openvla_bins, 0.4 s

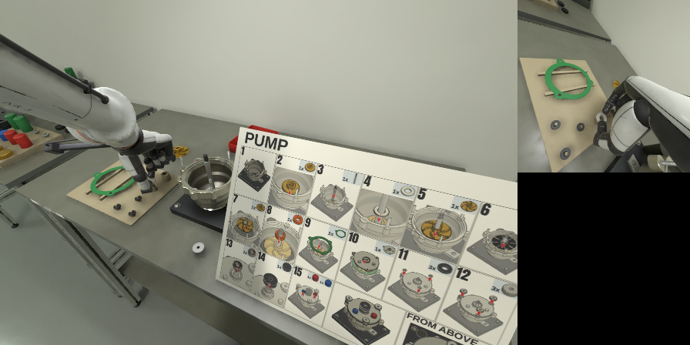R -296 27 663, 5 78 63, -16 -61 77, 8, tips 24 44 155, 25 85 157, 9 63 94, -15 59 84, -31 58 76. Camera 1321, -5 -77 -63

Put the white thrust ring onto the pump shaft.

128 127 128 128 128 128 0 128 128 128 128 128 128 128 128 128 128 128 128 128 128 128
